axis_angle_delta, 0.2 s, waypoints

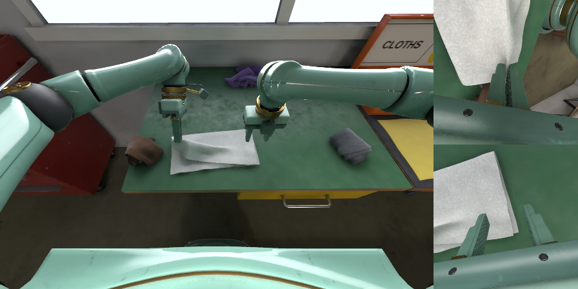R 464 -130 864, 1 1 -100, 3 -100 -1, 50. L 454 122 874, -60 1 -80, -80 1 60, 4. Base. Head 0 57. Camera 170 0 1279, 54 0 -84, 0 -100 0

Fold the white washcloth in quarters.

right position: 0.0 0.0 0.0
left position: -0.1 0.1 -1.5; rotation: 0.01 0.94 -0.35 1.3; gripper: 0.2
base: 0.0 0.0 0.0
head: 0.2 -0.1
